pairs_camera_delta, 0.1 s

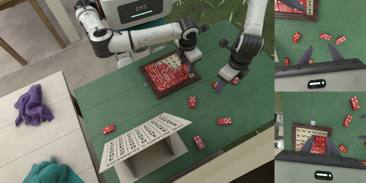R 235 -117 860, 22 39 89, 43 78 -45, 54. L 373 -23 785, 11 46 88, 77 -60 21, 69. Base. Camera 1574, -12 -47 -88

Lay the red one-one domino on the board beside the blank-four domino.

R: position x=+20 y=-2 z=+5 rotation rx=-0.4 ry=+0.6 rz=-0.4 grip=-10 | L: position x=+0 y=+1 z=+0 rotation rx=-0.3 ry=+0.4 rz=-0.1 | base forward=+0 left=+0 turn_left=+0.0
